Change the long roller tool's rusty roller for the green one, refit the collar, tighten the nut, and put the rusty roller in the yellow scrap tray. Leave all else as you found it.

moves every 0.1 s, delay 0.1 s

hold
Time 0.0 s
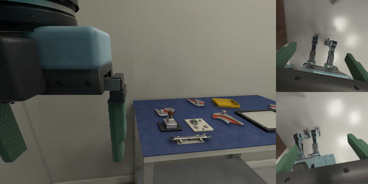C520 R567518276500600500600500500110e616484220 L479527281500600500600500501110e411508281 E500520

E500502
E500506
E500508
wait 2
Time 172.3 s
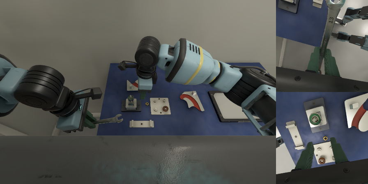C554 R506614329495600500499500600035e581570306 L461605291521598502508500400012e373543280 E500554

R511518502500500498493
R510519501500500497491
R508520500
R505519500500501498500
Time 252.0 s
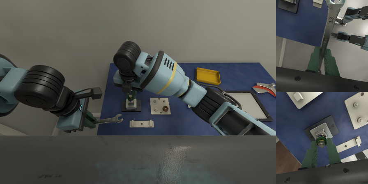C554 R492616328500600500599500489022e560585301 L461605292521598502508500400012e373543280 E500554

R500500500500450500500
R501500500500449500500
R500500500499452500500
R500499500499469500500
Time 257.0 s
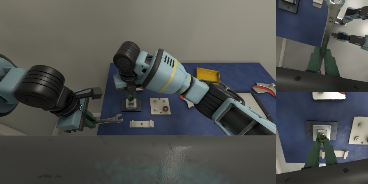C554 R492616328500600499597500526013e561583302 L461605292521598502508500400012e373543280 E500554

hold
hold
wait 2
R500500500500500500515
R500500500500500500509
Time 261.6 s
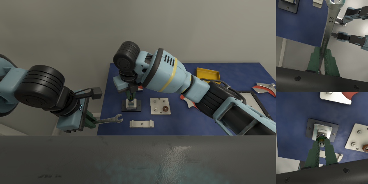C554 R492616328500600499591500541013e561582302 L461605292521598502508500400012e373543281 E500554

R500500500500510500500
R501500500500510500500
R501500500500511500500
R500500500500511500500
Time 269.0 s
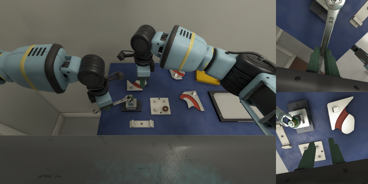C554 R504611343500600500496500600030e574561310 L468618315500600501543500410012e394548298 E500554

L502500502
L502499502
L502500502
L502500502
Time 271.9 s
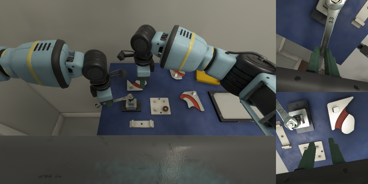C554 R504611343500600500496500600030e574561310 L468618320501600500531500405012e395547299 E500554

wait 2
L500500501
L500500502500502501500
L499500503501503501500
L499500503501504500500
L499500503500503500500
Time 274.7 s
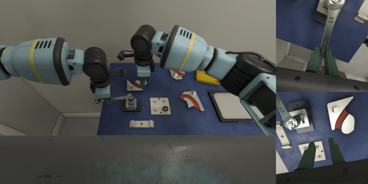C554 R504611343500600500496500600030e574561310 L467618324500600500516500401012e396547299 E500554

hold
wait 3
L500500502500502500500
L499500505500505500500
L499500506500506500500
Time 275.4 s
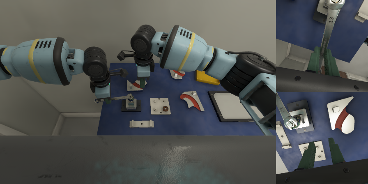C554 R504611343500600500496500600030e574561310 L467618325500600500512500401012e396547299 E500554

L499500506501506500500
L499500506501506500500
L500500507500506500500
L500500507500506500500
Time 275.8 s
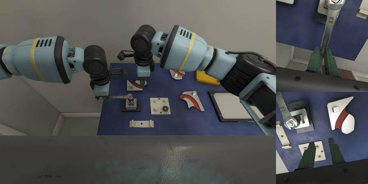C554 R504610343500600500496500600030e574561310 L467618327500600500502500400012e396547300 E500554

L500500506501506500500
L500500506501506500500
L500499506500506500500
L500499506500506500500
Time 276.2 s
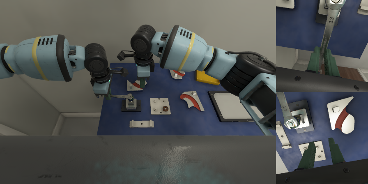C554 R504611343500600500496500600030e574561310 L467618329500600500494500400012e397547300 E500554

L501500506501506500500
L501500506501507500500
L501500506500507500500
L501500505500506500500
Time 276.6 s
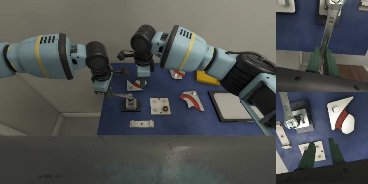C554 R504610343500600500496500600030e574561310 L467618332500600500482500402012e398547301 E500554

L501500505500506500500
L501500506501507500500e503497502
Re501496501 L501500506501507500500e503496502
L502500506500506500500
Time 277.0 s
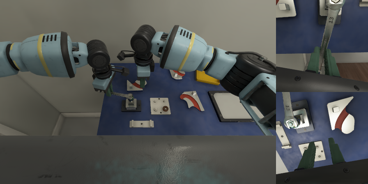C554 R504611343500600500496500600030e574560310 L467618334500600500473500404012e399546301 E500554

L502500504500505500500
R500500500 L500500500500500500500
hold
hold
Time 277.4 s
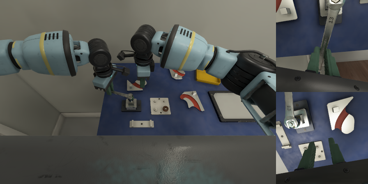C554 R504610343500600500496500600030e574560310 L468618335500600500470500404012e400546302 E500554

hold
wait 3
L501500502500501500500
L501499504500504500500
L502499505500506500500
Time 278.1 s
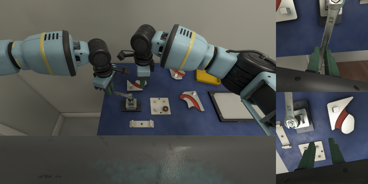C554 R504610343500600500496500600030e574560310 L468617336500600500467500406012e400546302 E500554

L502499506500506500500
L503499506500507499500
L503500506501507499500
L503500505501505500500
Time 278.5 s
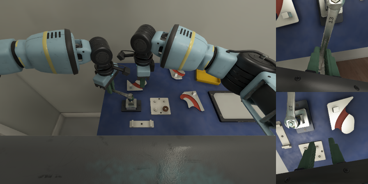C554 R504610343500600500496500600030e574560310 L469617338500600500459500409012e402547303 E500554

L502500503500503500500
hold
hold
hold
L501500502500501500500
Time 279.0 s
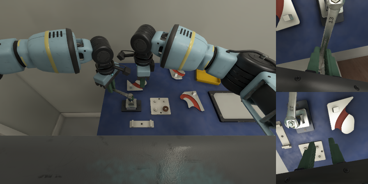C554 R504610343500600500496500600030e574560310 L469617338500600500456500410012e403547303 E500554

L502500504500504500500
L502500505500505500500
L503500505501506500500
hold
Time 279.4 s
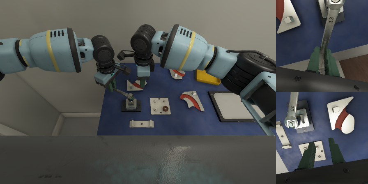C554 R504610343500600500496500600030e574560310 L470617340500600500449500414012e404547304 E500554

hold
hold
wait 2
R504499497500500501500
R509498493500500502500
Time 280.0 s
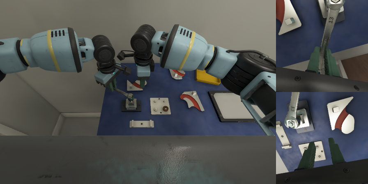C554 R505610343499600500495500600030e575560310 L470617340500600500449500414012e404547304 E500554

R514497490500501503500 L500500501500500500500
R516496489500501503503
R518495489500501503500
R519495488500501504504
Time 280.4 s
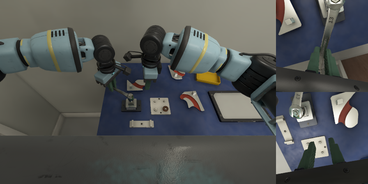C554 R513608337494600500497499600034e585561307 L470617340500600500449500414012e404547304 E500554

R520496487500501504500
R520496486499500504500
R519496485499500504500
R518495485500501504503
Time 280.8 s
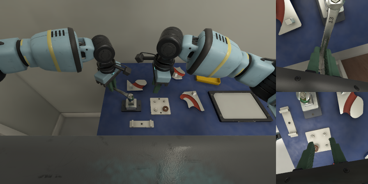C554 R520606332488599500497500600034e597562303 L470617340500600500449500414012e404547304 E500554

R518496487500501504500
R517496489499501503500
R514496490499500503500
R511497491500500502500
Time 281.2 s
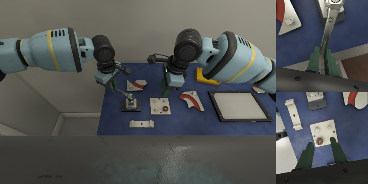C554 R527604327483599500499500600037e607563298 L470617340500600500449500414012e404547304 E500554

R506499495
R502500498
R500500500499500500500
hold
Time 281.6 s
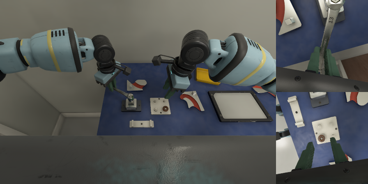C554 R529604325483598500499500600037e609563296 L470617340500600500449500414012e404547304 E500554

hold
hold
L502500502500503500500
L503500504500506500500
L504500505500507500500
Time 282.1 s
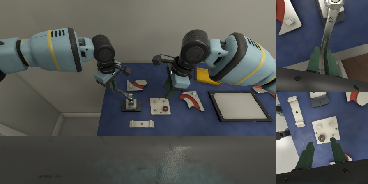C554 R529604325483598500499500600037e609563296 L470617341500600500447500415012e405547304 E500554

L504500505500507500500
L504500505500507500500
L504500505501507500500
L504500505501506500500
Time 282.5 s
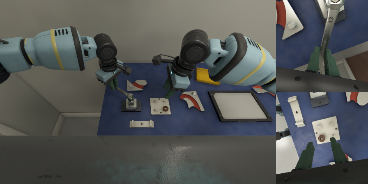C554 R529604325483598500499500600037e609563296 L471617343500600500439500421012e407547305 E500554

L503500503500504499500
L502500502
hold
hold
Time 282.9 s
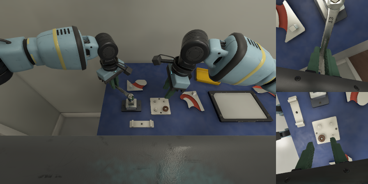C554 R529604325483598500499500600037e609563296 L472618344500600500435500424012e407547305 E500554

hold
L502500502501502500500
L504500503501505500500
L505500504500506500500
L505500505500507500500
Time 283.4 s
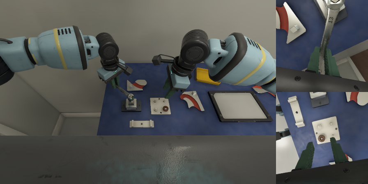C554 R529604325483598500499500600037e609563296 L473618345500600500430500428012e409548305 E500554

L506500505500507500500
L506500504501507500500
L506500504501507500500e506497502
L506500504500506499500e505497502
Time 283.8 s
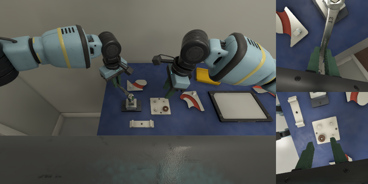C554 R529604325483598500499500600037e609563296 L475618346500600500424500435012e411547306 E500554

hold
hold
hold
hold
hold
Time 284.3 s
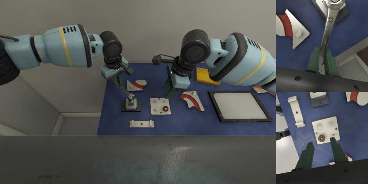C554 R529604325483598500499500600037e609563296 L475618347500600500423500436012e412547306 E500554

L503500501500502500500
L505499502500505500500
L506499503500506500500
L507500503500507499500
L507500503501507499500
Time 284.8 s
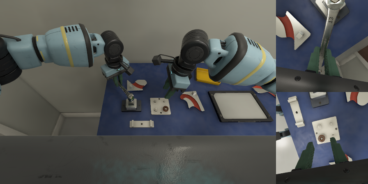C554 R529604325483598500499500600037e609563296 L476618348500600499419499441012e413547307 E500554

L508500503501508499500
L508500504500508499500
L508500503500508500500
L508499503500507500500
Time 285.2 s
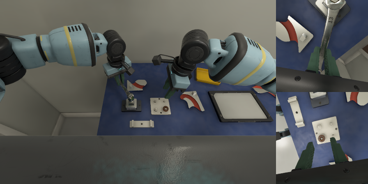C554 R529604325483598500499500600037e609563296 L479618349500600500413500450012e416548308 E500554

L508500503500507499500
L509500503501508499500
L508499503501507499500
hold
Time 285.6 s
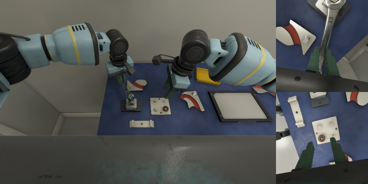C554 R529604325483598500499500600037e609563296 L481618350500600500409500459012e418548308 E500554

hold
hold
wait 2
L505500501500502499500
L507500502500505499500
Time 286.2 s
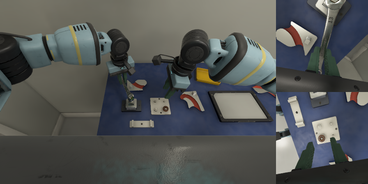C554 R529604325483598500499500600037e609563296 L481618351500600499408499461012e419548308 E500554

L508500502500507499500
L509499502501507499500
L509499502501507499500
L509500502500507499500
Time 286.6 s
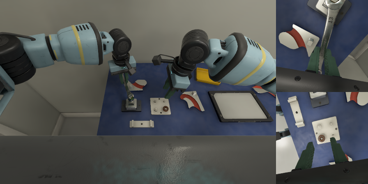C554 R529604325483598500499500600037e609563296 L483618351500600500405500469012e421548309 E500554

L509500501500508499500
L509499501500508499500
L509499500500508499500
L509499500500508499500
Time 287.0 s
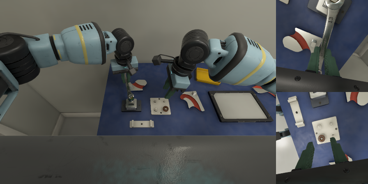C554 R529604325483598500499500600037e609563296 L486618352500600500402500480012e423549309 E500554

L508499500500506499500
hold
L505499499500502499500
hold
hold
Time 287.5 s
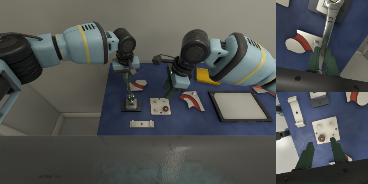C554 R529604325483598500499500600037e609563296 L487618352499600500401499483012e424549309 E500554

hold
L506499499500503499500
L508499499500506499500
L510499499500508499500e507497501
L510500499500508499500
